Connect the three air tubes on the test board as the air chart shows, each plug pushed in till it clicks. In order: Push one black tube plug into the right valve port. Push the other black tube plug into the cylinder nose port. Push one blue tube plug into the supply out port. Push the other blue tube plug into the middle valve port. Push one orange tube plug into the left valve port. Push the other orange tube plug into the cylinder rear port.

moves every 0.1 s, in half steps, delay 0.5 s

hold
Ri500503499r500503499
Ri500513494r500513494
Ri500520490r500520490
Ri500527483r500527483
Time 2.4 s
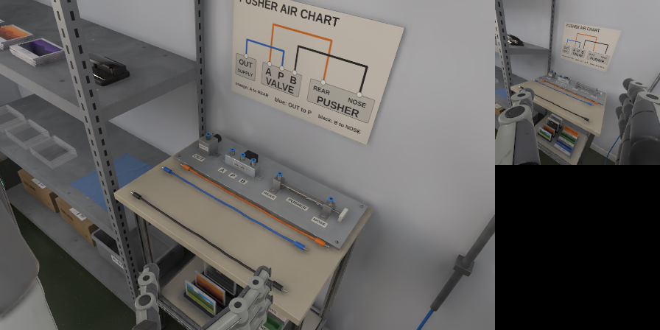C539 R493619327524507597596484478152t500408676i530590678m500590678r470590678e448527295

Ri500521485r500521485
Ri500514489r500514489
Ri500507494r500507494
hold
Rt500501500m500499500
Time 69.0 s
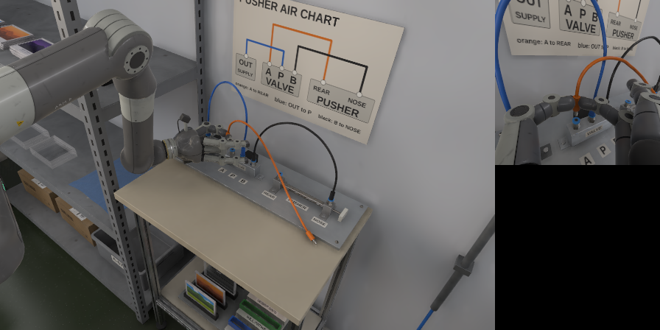C539 R497657482589499545545502411004t500484656i530596676m500511659r470597676e445566416

hold
hold
hold
hold
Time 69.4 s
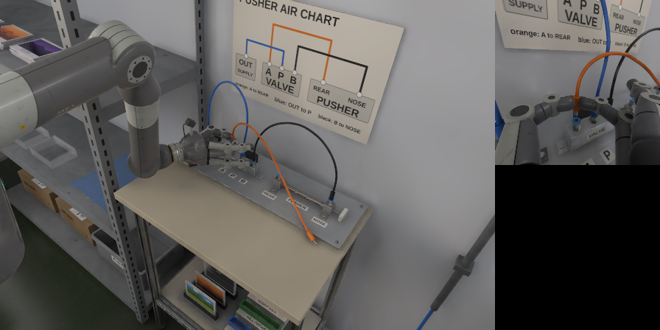C539 R500660484589499545545502411004t500484656i530596676m500511659r470597676e445569417

R500504498
R502508498
R502512498
R502512498
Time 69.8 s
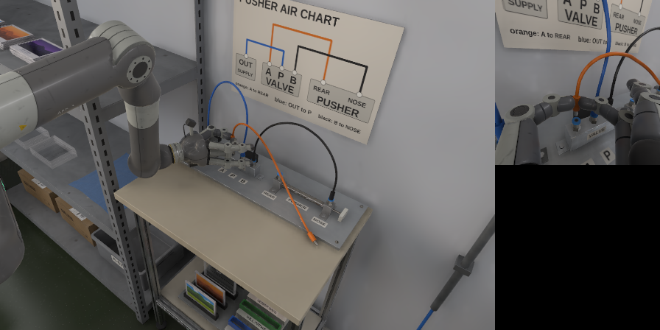C539 R500661484589499545545502411004t500484656i530596676m500511659r470597676e446569417

R500512500
R500512500
R500510500
R500506500
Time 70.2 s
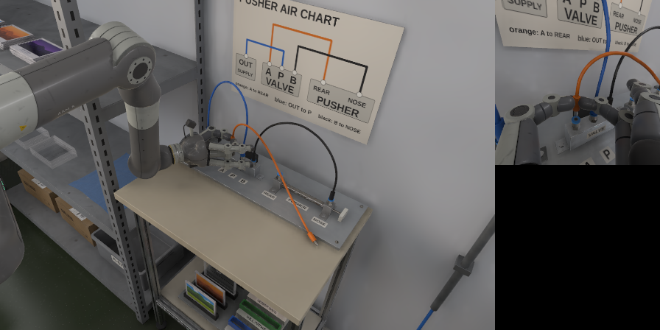C539 R500662484589499545545502411004t500484656i530596676m500511659r470597676e446571417

hold
hold
R500514498
R500526498
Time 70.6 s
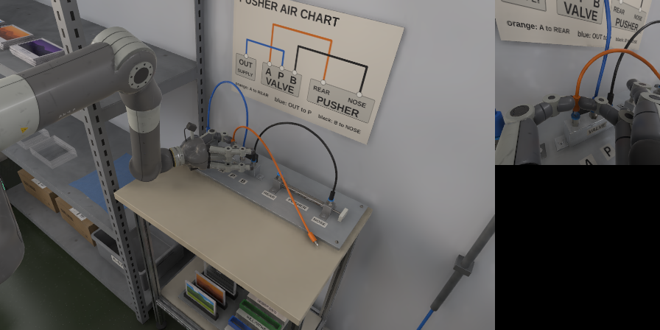C539 R500664483589499545545502411004t500484656i530596676m500511659r470597676e446573417

R500528500
R500528498
hold
hold
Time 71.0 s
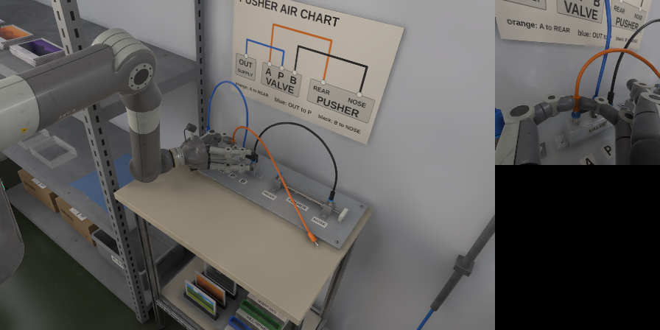C539 R500665484589499545545502411004t500484656i530596676m500511659r470597676e446574418

R500510498
R502502498
R502498498
R502494500
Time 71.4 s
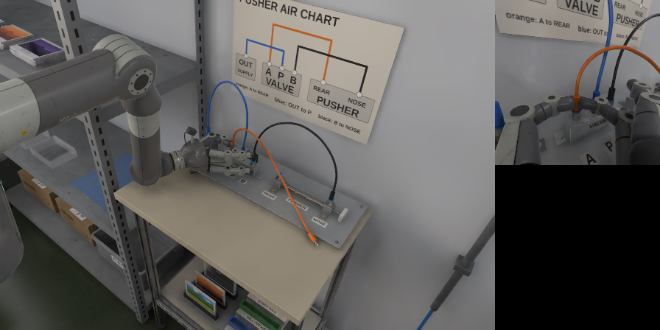C539 R500667484589498545545502411004t500484656i530596676m500511659r470597676e446577418

hold
hold
hold
R502498500t500512494i500499500m500479487
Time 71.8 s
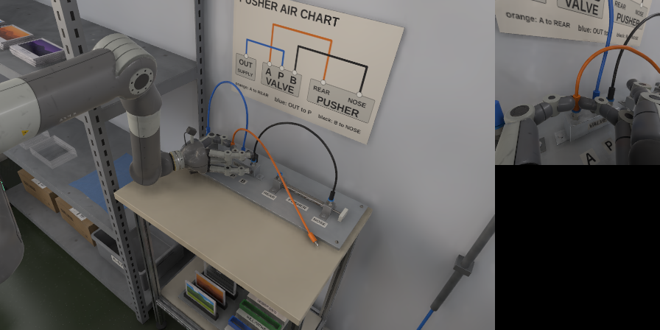C539 R500667483589499545545502411004t500484656i530596676m500511659r470597676e446576418

Rt500505498m500490495
Rt500499500i500501500m500499500
R502500500t500498500i500501500m500501500
Rt500497500m500502500
